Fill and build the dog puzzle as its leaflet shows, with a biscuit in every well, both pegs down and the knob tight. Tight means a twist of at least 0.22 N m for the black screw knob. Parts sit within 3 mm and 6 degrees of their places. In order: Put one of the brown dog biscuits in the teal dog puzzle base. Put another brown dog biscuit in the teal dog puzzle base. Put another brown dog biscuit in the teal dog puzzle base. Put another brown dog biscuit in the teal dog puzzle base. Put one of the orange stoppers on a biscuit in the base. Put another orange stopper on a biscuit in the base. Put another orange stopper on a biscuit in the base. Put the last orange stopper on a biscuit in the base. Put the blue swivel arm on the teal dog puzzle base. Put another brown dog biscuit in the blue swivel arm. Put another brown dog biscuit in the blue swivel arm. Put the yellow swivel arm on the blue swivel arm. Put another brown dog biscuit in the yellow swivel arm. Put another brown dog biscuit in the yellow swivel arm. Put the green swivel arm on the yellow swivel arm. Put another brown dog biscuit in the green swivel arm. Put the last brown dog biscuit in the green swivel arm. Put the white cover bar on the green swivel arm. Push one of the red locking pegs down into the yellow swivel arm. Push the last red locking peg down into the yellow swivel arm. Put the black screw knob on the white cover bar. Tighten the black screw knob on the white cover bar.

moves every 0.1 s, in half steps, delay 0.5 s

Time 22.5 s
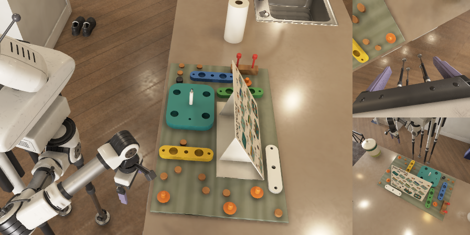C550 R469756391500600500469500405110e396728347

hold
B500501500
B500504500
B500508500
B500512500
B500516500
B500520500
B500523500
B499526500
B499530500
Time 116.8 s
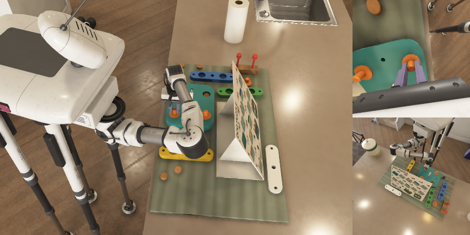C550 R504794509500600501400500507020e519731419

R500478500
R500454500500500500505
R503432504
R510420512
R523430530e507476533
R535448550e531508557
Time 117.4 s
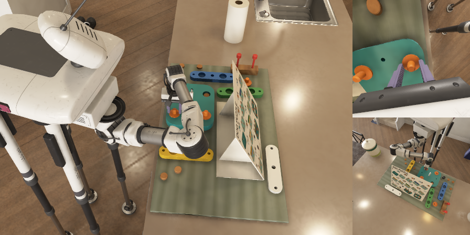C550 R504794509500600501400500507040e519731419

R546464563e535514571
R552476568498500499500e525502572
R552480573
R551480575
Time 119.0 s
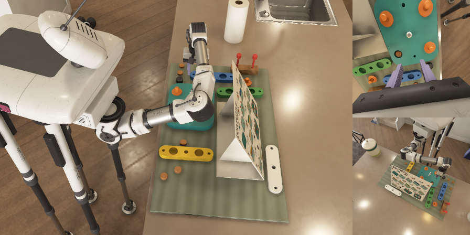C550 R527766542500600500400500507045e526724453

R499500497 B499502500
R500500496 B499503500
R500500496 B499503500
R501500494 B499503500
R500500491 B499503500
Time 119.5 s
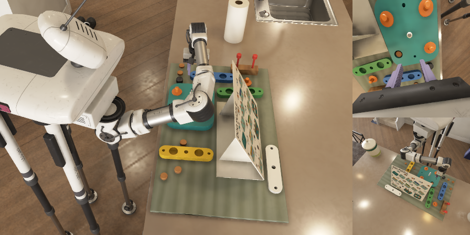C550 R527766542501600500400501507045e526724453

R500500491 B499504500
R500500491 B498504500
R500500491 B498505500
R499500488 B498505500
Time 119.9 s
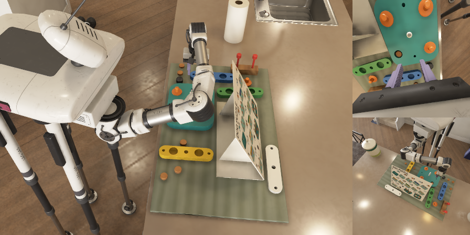C550 R527766542501600500400501507045e526724453

R500500487 B498506500
R500500487 B498506500
R500500487 B498507500
R501500485 B497507500
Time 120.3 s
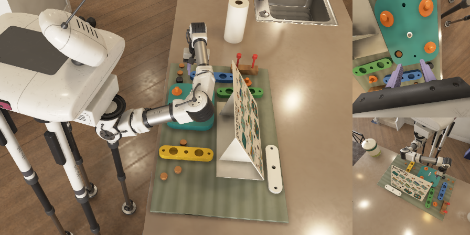C550 R527766542501600500400501507045e526724453

R501500485 B497508500
R499500484 B497508500
R500500482 B497508500
R500500482 B497508500
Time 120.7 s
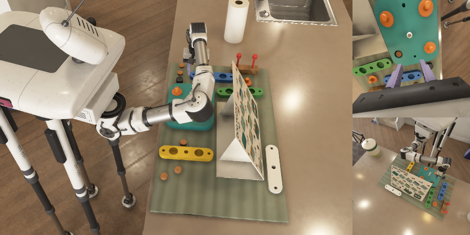C550 R527766542501600500400501507045e525724453

R500500479 B497509500
R500500479 B497510500
R500500479 B496510500
R500500479 B496510500
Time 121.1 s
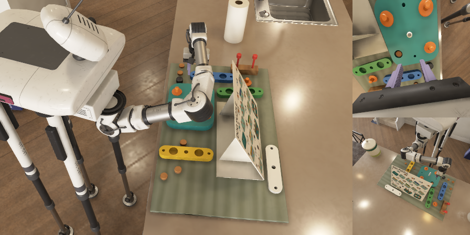C550 R527766542501600500400501507045e525725453

R501500478 B496511500
R501500476 B496511500
R501502476 B496511500
R500500475 B496512500
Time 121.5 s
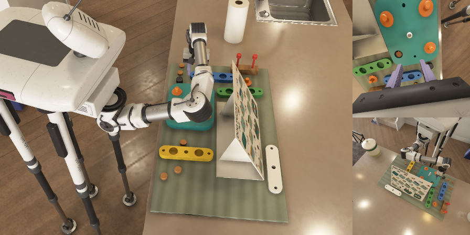C550 R527766542501600500400501507045e524725453

R500500475 B496512500
R501500476 B495512500
R501500473 B495513500
R499500472 B495513500
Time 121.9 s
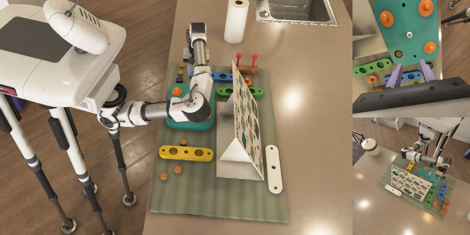C550 R527766542501600500400501507045e523725453

R501500473 B496513500
R502500471 B496514500
R500500470 B495514500
R500500470 B494514500
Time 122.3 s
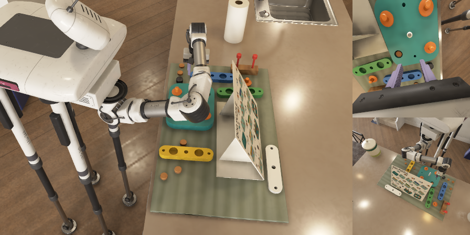C550 R527766542501600500400501507045e521726454

R500500470 B495514500
R501500469 B495515499
R503500470 B495515500
R501500469 B494515500
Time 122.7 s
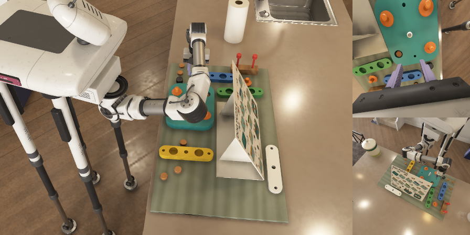C550 R527766542501600501400501507045e519727454

R499500468 B494515500
R499500468 B495515500
R501500469 B495516500
R502500467 B494516500
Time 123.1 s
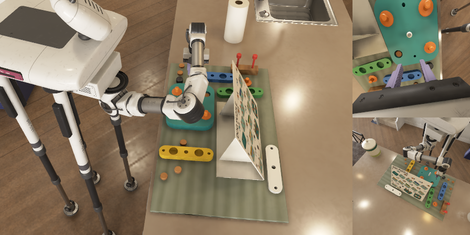C550 R527766542501600500400501507045e517728454

R500500466 B494516500
R500500466 B494516500
R502500467 B494516500
R502500467e485516476 B494516500
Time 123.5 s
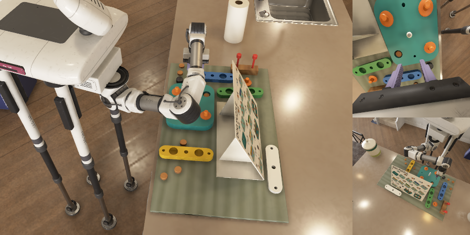C550 R527766542501600500400501507045e514730455

R500500466 B495516500
R501500464 B494516500
R500500466 B494517500
R500500466 B494517500
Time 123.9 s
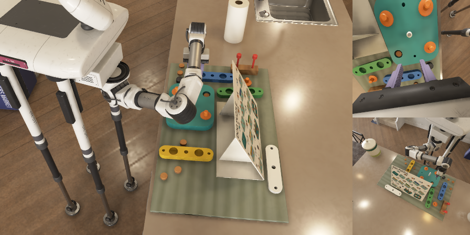C550 R527766542501600500400501507045e510732457

R500500466 B494517500
R501500464 B494516500
R501500464 B494516499
R500500466 B494516499
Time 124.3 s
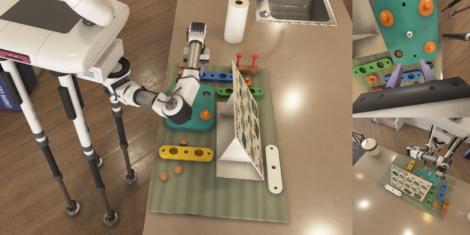C550 R527766542501600500400501507045e506735458

R500500466 B494517500
R501500464 B494517501
R501500464 B494517500
R500500466 B494516500
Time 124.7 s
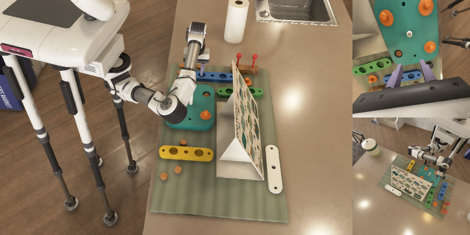C550 R527766543501600501400501507045e501737461

R500500466 B494516500
R500500466 B494516500
R502500467 B494517500
R502500467 B495517500
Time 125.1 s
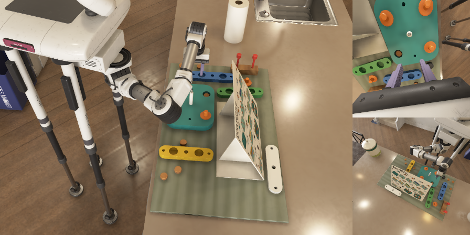C550 R527766542501600500400501507045e496740463

R500500466 B495516500
R500500466 B494515500
R500500466 B494515500
R501500469 B494516500
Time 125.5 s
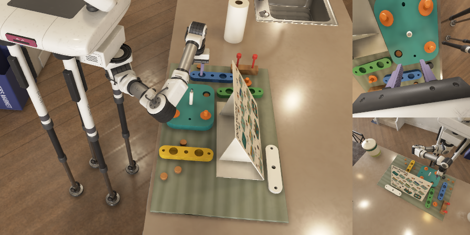C550 R527766542501600500400501507045e491742467

R502500467 B495516500
R501500469 B495515500
R499500468 B495515500
R501500469 B494515500
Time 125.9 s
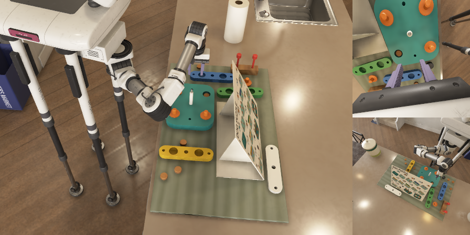C550 R527766543501600501400500507045e486744471

R500500470 B494515499
R500500470 B495514500
R501500469 B495514500
R503500470e478498491 B495514500
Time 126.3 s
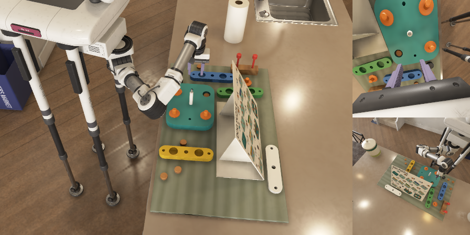C550 R528766543501600500400501507045e482747475

R501500473e478496491 B495514500
R499500472e479498493 B495513500
R499502472e479500493 B495513500
R501500473e480498494 B496513500
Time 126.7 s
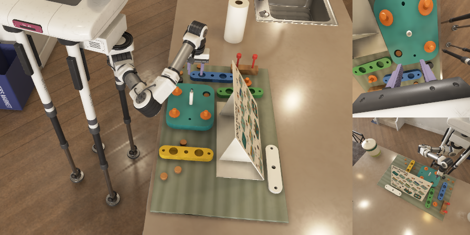C550 R527766543501600500400501507045e477749479

R500498475e482496495 B496513500
R500500475e482498495 B496512500
R501500473e482498495 B495512500
R500500475 B496511500
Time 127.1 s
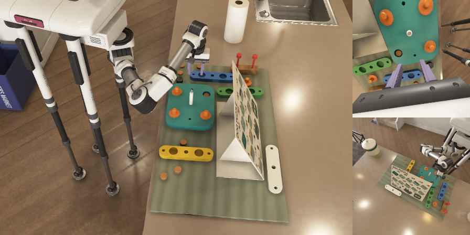C550 R527766543501600500400501507045e472749484

R501500478 B496511500
R501500478 B496511500
R501500478e484496496 B496511500
R500500479e484494496 B496510500
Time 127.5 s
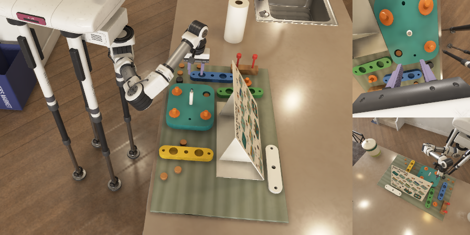C550 R527766543500600500400500507045e468749488

R501500480e488496498 B497509500
R501500480 B497509500
R501500480 B497509500
R500500482 B497509500
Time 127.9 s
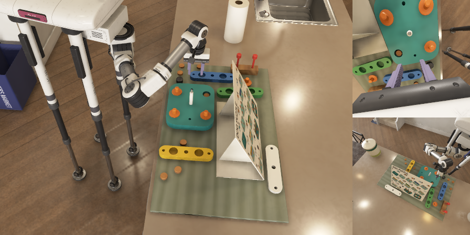C550 R527766543500600500400500507045e465749493

R499500484 B497508500
R499500484e489494499 B497507500
R499500484 B497507500
R499500486 B498507500
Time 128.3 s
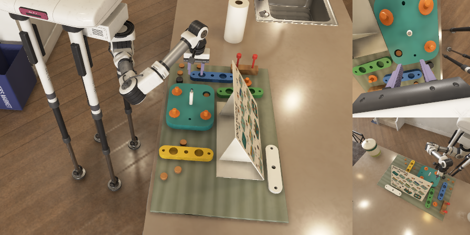C550 R528766543500600500400500507045e461749496

R499500488 B498507500
R502500488 B498506500
R501500489 B498505500
R498500490 B498505500
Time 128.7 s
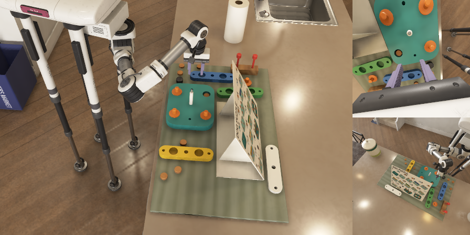C550 R528766543500600500400500507045e459749500

R500500491 B498505500
R500500491e494494499 B499504500
R500500491 B499503500
B499503499
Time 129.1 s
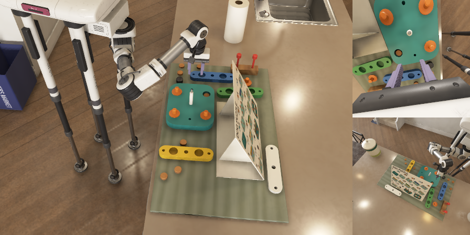C550 R528766543501600500400500507045e458749502

R500502496 B499503499
R500500496 B499502500
R500500496 B499502501
hold
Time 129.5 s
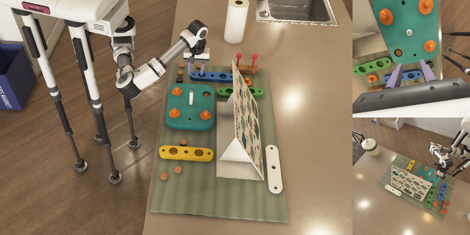C550 R527766543500600500400500507045e457749504

R499500497
hold
hold
hold
